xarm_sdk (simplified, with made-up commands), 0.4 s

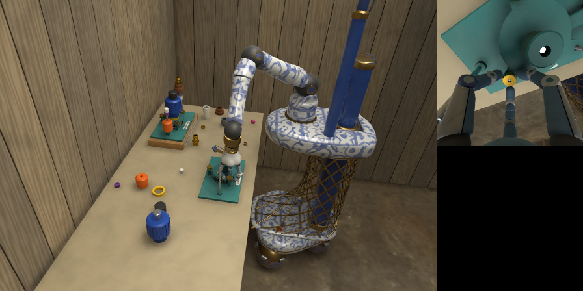R 374 354 72, 0 0 -100, -85 -52 0, 32, tips 0 -24 147, 20 12 146, -21 12 147. Base. Camera 293 1491 1042, 10 -81 -57, -99 -14 3
arm.set_servo_cartesian([374.0, 354.0, 72.1, -179.9, -0.3, -58.5])
arm.set_gripper_position(189)
arm.move_thumb(0.0, -23.7, 146.7)
arm.move_index(20.4, 11.7, 146.3)
arm.move_middle(-20.8, 12.1, 146.5)
base.move(0.0, 0.0, 0.0)

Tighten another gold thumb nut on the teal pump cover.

arm.set_servo_cartesian([374.0, 353.9, 72.2, -179.9, -0.3, -58.6])
arm.set_gripper_position(127)
arm.move_thumb(0.0, -18.7, 146.7)
arm.move_index(16.4, 9.7, 146.3)
arm.move_middle(-16.8, 9.2, 146.5)
